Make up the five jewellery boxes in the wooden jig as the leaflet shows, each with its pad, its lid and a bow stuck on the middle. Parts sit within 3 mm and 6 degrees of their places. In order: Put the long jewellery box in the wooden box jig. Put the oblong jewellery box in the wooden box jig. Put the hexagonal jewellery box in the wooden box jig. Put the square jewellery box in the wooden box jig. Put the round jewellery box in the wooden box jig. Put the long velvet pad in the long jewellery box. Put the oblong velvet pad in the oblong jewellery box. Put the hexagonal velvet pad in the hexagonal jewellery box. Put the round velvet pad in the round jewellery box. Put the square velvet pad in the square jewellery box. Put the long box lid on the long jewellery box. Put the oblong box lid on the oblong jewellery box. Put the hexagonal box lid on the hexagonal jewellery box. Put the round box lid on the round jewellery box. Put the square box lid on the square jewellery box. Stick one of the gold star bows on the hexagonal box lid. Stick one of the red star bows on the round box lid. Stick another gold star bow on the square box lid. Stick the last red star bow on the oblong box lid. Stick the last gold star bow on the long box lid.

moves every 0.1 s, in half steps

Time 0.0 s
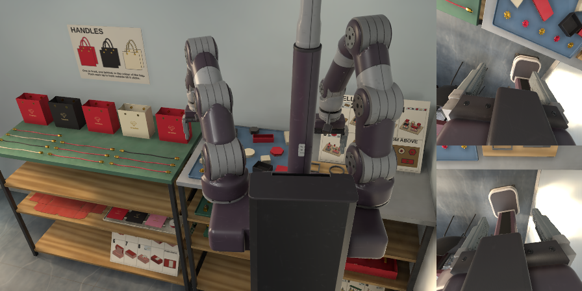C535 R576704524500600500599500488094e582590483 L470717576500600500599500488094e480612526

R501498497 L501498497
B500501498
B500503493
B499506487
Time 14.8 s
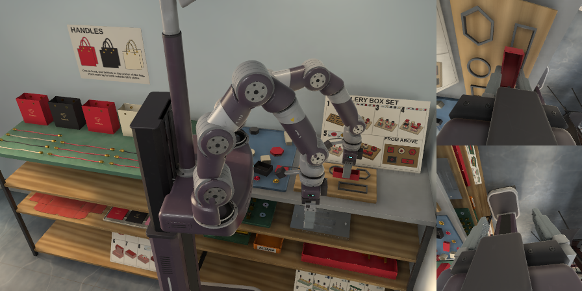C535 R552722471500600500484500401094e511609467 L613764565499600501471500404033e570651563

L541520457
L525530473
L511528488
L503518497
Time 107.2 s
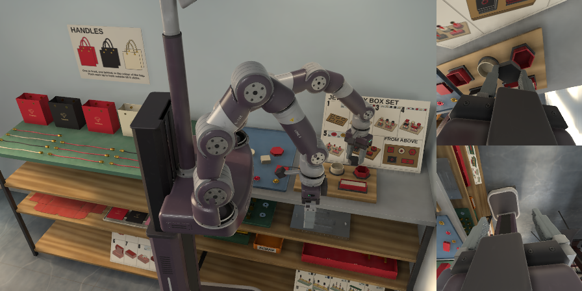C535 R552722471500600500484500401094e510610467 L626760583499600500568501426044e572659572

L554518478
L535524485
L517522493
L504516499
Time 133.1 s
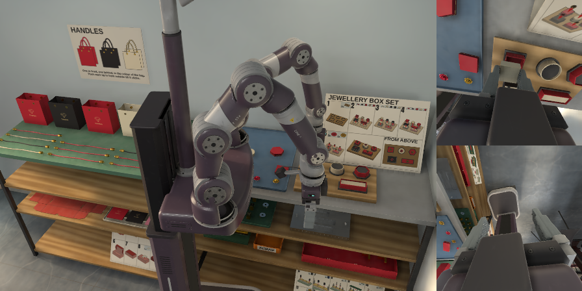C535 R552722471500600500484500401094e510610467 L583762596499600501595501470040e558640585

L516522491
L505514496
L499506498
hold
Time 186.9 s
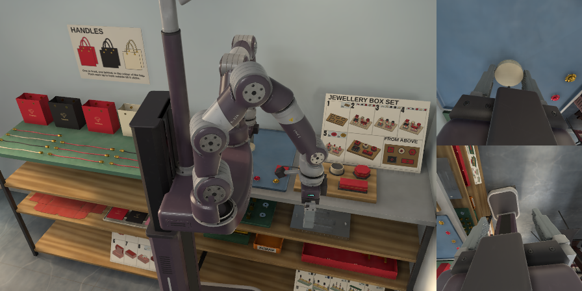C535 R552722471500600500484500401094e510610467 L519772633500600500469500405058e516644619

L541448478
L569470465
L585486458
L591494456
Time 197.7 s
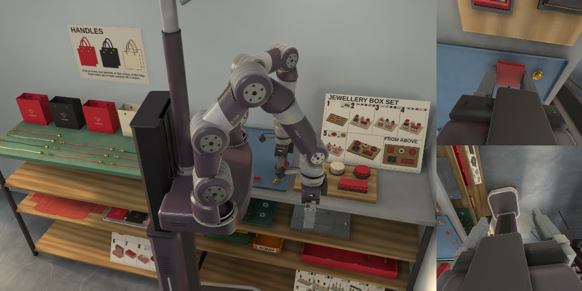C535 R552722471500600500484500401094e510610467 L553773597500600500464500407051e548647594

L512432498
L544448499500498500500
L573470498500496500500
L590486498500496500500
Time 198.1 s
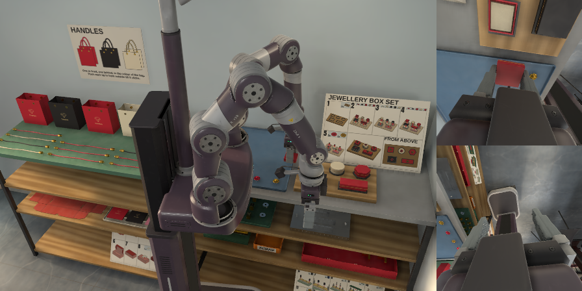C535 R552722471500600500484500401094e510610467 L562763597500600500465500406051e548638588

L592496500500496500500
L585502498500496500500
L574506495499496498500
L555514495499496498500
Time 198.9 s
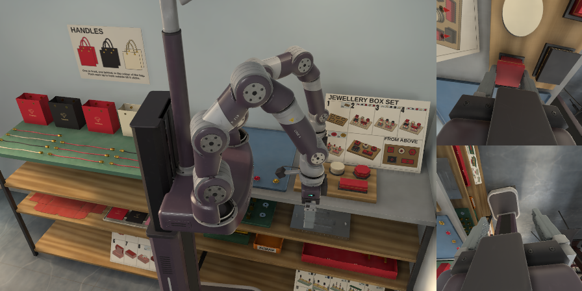C535 R552722471500600500484500401094e510610467 L586769596499600500469500405051e560648584

L499500498
hold
L497498499
hold
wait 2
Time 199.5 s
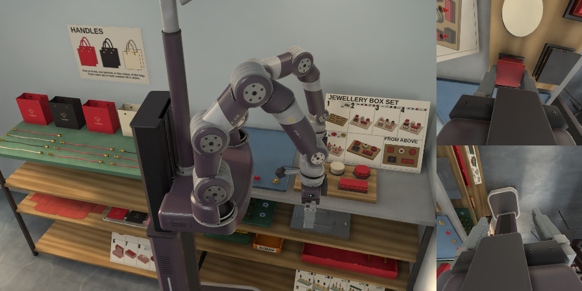C535 R552722471500600500484500401094e510610467 L586769596500600500469500405051e560648584

L499500496500498500500
L499502496
L497504499
L497506499
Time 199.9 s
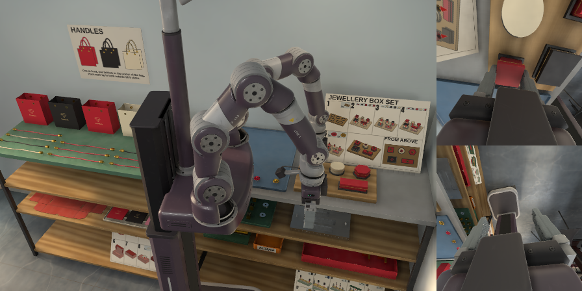C535 R552722471500600500484500401094e510610467 L586770596499600500470500405051e560648584

L497508499
hold
hold
hold
L499500498
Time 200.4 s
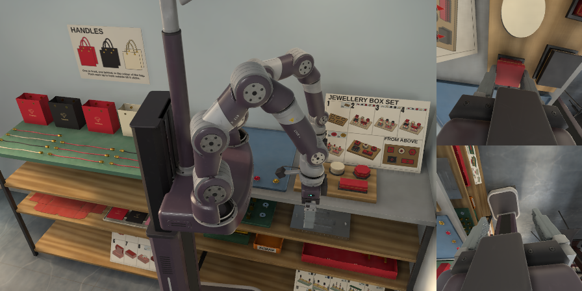C535 R552722471500600500484500401094e510610467 L586771596499600500470500405051e560650585

L499506498
L499508498
L497508499
L497508499
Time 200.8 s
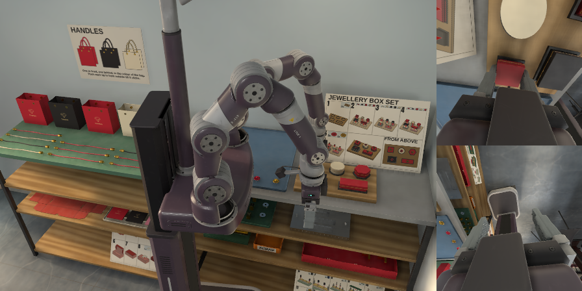C535 R552722471500600500484500401094e510610467 L586773596500600500470500405051e561651585

L498508501
hold
L496508499
hold
L496508499500500500500
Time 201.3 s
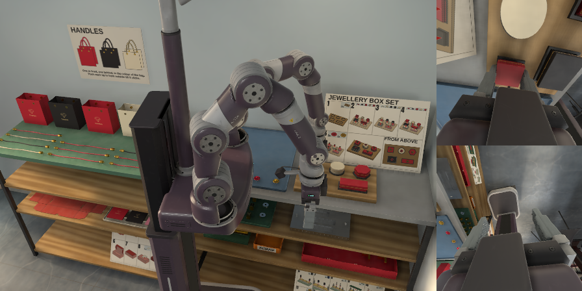C535 R552722471500600500484500401094e510610467 L586773596500600500470500405051e561651585

hold
hold
L497504499500500500515
L497502499500500500511
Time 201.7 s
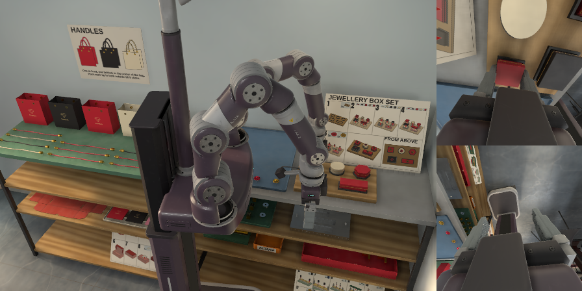C535 R552722471500600500484500401094e510610467 L586773596500600500470500405051e561651585

L497500499
L498496501
hold
hold
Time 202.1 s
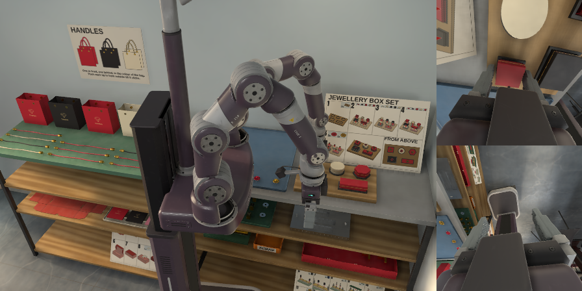C535 R552722471500600500484500401094e510610467 L586773596500600500470500405062e561651585

L497492499
L497484499
L495472497
L490466495
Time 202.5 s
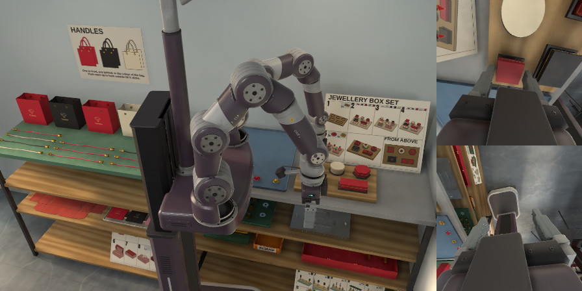C535 R552722471500600500484500401094e510610467 L585770596500600500470500405062e560648584

L468470487
L445480480
L429490475
L419494471
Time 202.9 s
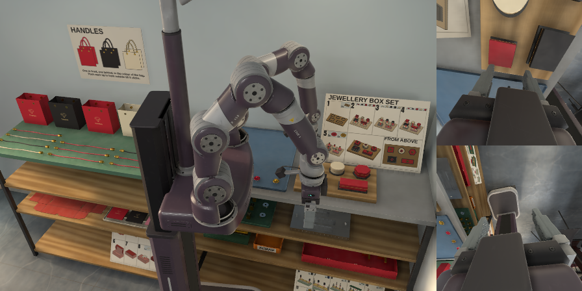C535 R552722471500600500484500401094e510610467 L575766592500600500470500405062e555642583

L416498468
L417500464
L415502464
Re500502500 L414504467e495500504
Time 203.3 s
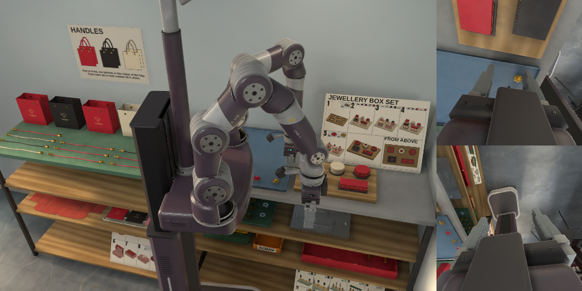C535 R552722471500600500484500401094e510610467 L557766585500600500470500405062e550639582

L424512472e505514509
L441524481
L467534490
L488538495
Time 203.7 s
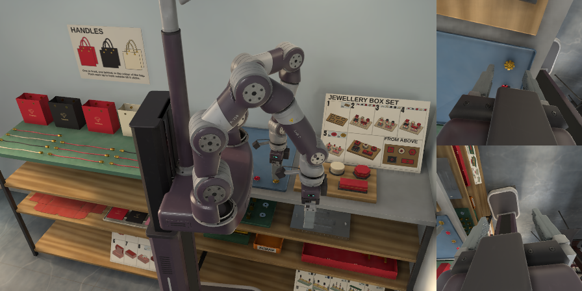C535 R552722471500600500484500401094e510610467 L544771580500600500470500405062e552644584

L497528499
L497516499
L497506499
hold
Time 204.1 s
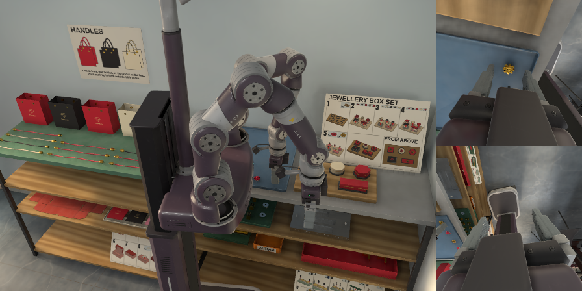C535 R552722471500600500484500401094e510610467 L544776580500600500470500405062e554649585

hold
Re489508499 L498504501500500500494
L498510501
L498512501500500500494
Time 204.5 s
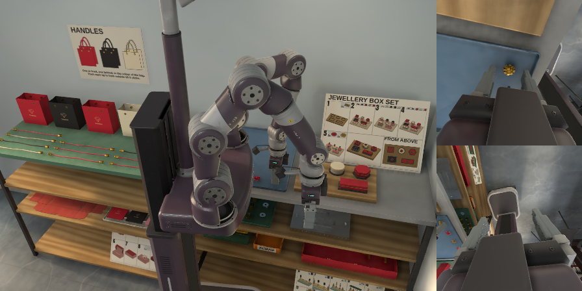C535 R552722471500600500484500401094e509611467 L544777580500600500470500405056e554651585

L498512501
L497514499500500500494
L499512498
L499506498499500498496
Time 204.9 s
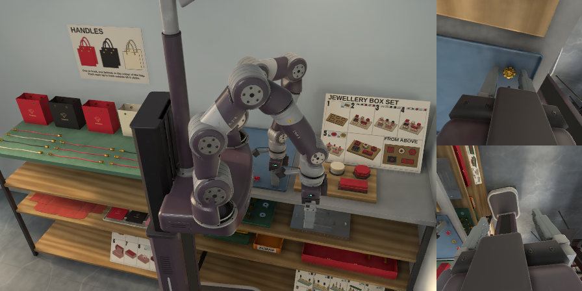C535 R552722471500600500484500401094e509611467 L544780580500600500470500405044e555654586

L497500499
hold
hold
L497498499502500499497
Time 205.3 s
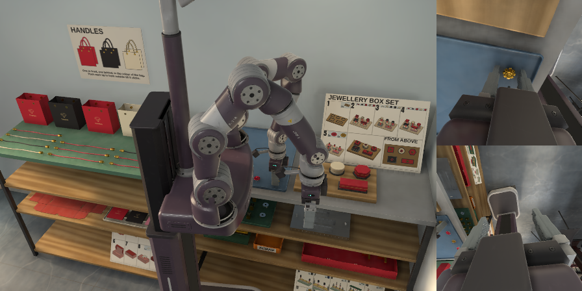C535 R552722471500600500484500401094e509611467 L544780580500600499470500405040e555654586

hold
L499498498500500500497
hold
L498498501500500500497
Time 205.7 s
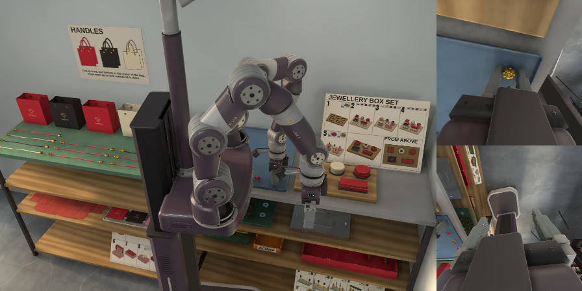C535 R552722471500600500484500401094e509611467 L544780580500600500470500405034e555654586

hold
L497498499500500500497
hold
L499500498500500500497
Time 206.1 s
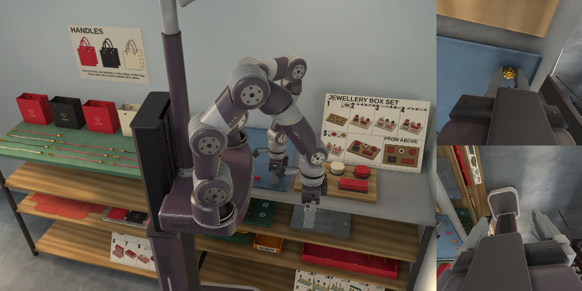C535 R552722471500600500484500401094e509611467 L544780580500600500470500405028e555654586

hold
L500500500500500500497
hold
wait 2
L498492501
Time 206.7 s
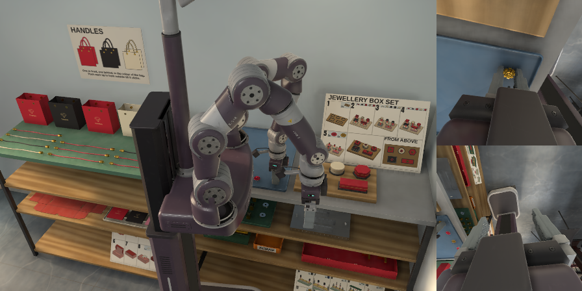C535 R552722471500600500484500401094e509611467 L544780580500600500470500405025e555654586

L498484501
L497470499
L497454499
L502438499
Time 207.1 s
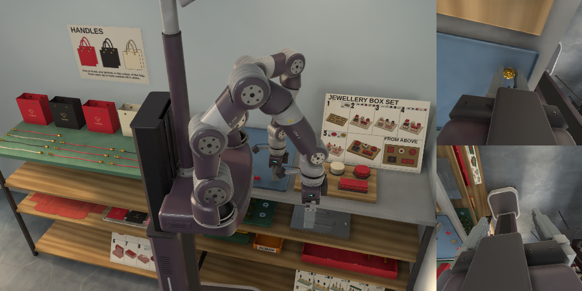C535 R552722471500600500484500401094e509611467 L544774581500600500470500405025e552647585

L513432500
L542446499
L571466500
Re500502500 L590484500e531488478
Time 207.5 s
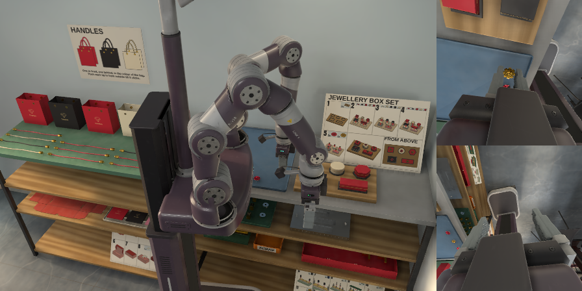C535 R552722471500600500484500401094e509611467 L551763581500600500470500405025e549635579

Re500502500 L597494500e544500486
Re500502500 L597498502e540510487
L597500502
L598498498
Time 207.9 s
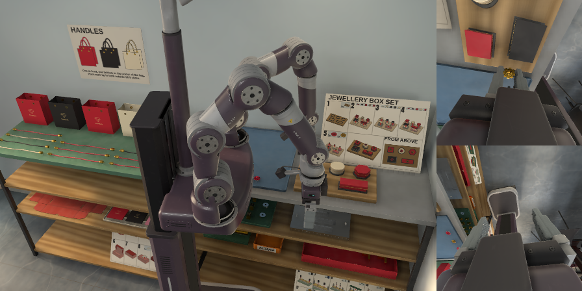C535 R552722471500600500484500401094e509611467 L575762581499600500470500405025e558637576

L598498498
L598498498
L598498498
L596498498
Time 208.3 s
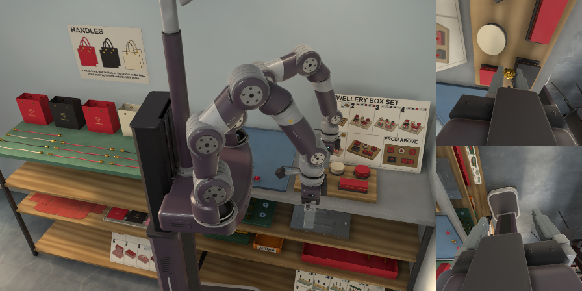C535 R552722471500600500484500401094e509611467 L597762581499600500470500405025e564643573

L594498497
L596498496
L599500500
L593504502
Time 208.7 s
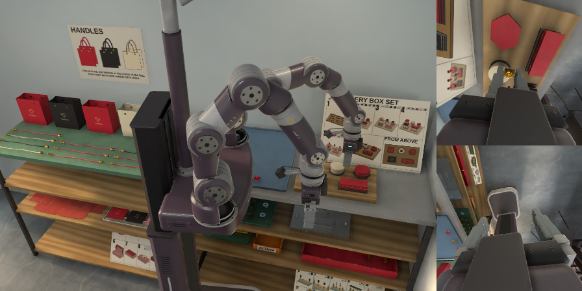C535 R552722471500600500484500401094e508611467 L618762581499600500470500405025e571655571

L582508501
L561514499
L540522500
L519522500
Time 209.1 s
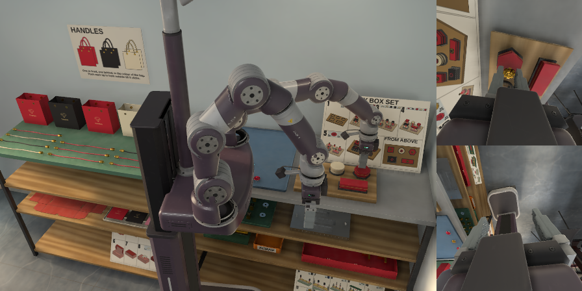C535 R552722471500600500484500401094e508611467 L633765581499600500470500405025e576669571

L504516499
L497506499
hold
hold
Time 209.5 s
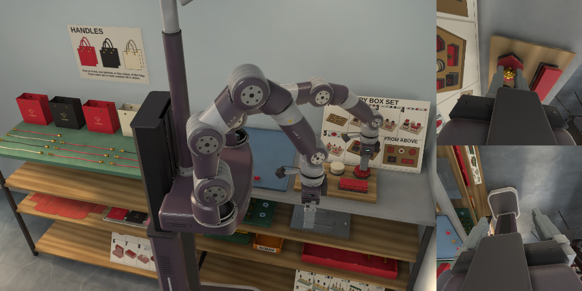C535 R552722471500600500484500401094e508611467 L633767581500600500470500405025e576672571

hold
L497500499
L496500499
L495500497
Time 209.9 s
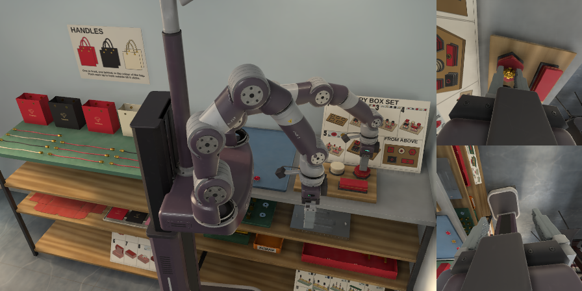C535 R552722471500600500484500401094e508611467 L633768581500600500470500405025e576672571

hold
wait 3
L497500499
L497502499
L498504501
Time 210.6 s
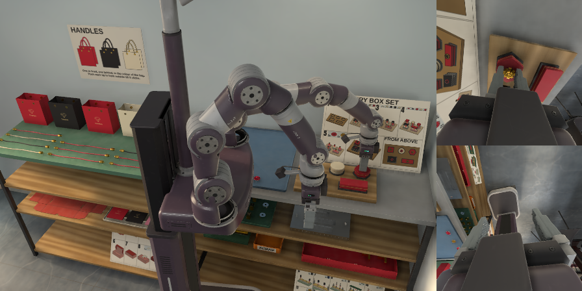C535 R552722471500600500484500401094e508611467 L633768580500600500470500405025e576672571

L498504501
L498506501
hold
hold
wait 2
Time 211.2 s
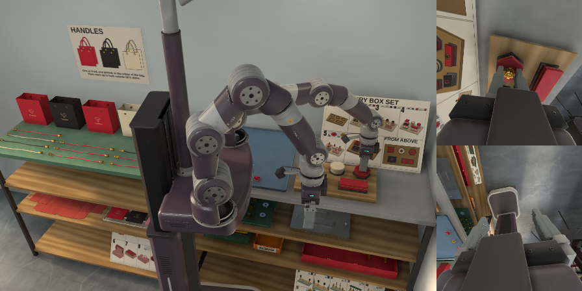C535 R552722471500600500484500401094e509611467 L633768580500600500470500405025e576673571

hold
L497502499
L497498499
L497494499
L496490499
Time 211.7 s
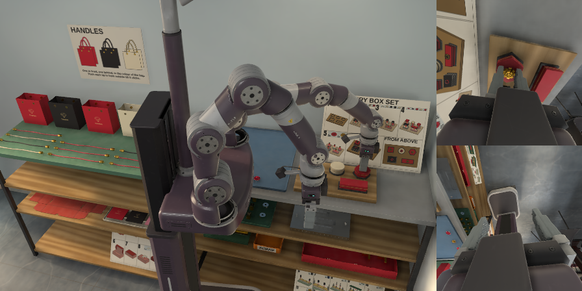C535 R553722471500600500484500401094e509611467 L633768580500600500470500405025e576672571

L496490499
hold
hold
hold
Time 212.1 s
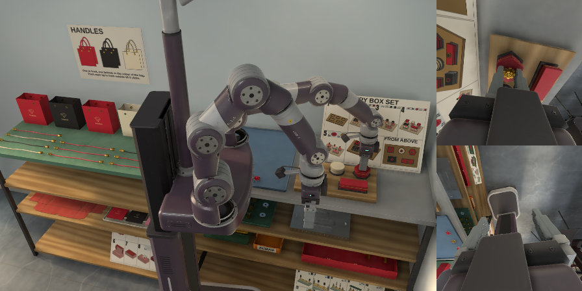C535 R552722471500600500484500401094e508611467 L633767580500600500470500405025e576671571

L500502500
L500504500
L497506499
L497508499
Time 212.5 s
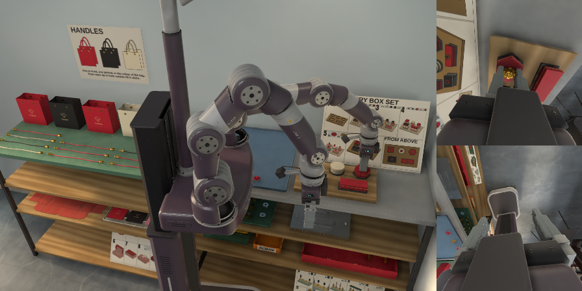C535 R552722471500600500484500401094e508611467 L633769581500600500470500405025e576672571

hold
hold
hold
L497500499500500500519
L497498499
